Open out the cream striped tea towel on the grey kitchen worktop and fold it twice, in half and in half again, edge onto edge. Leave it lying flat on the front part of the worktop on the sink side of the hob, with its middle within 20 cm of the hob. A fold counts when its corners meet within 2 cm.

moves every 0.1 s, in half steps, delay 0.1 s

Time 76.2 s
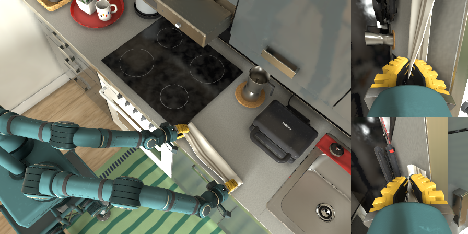C564 R569825327577537552469593479000e468752303 L521825390585538537466593484000e408765359

hold
hold
hold
hold
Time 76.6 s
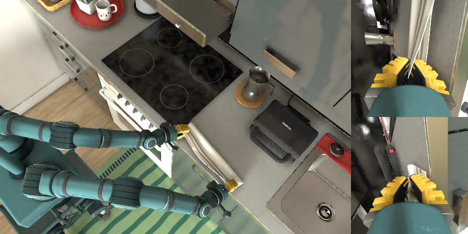C564 R569825327577537552469593479000e468752303 L521825390585538537466593484000e408765359

hold
hold
hold
hold
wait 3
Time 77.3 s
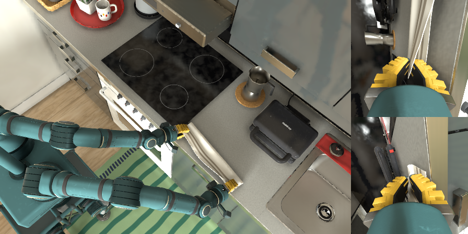C564 R569825327577537552469593479000e468752303 L521825390585538537466593484000e408765359

hold
hold
hold
hold
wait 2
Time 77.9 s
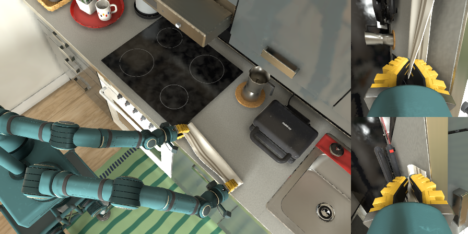C564 R569825327577537552469593479000e468752303 L521825390585538537466593484000e408765359

hold
hold
hold
hold
hold
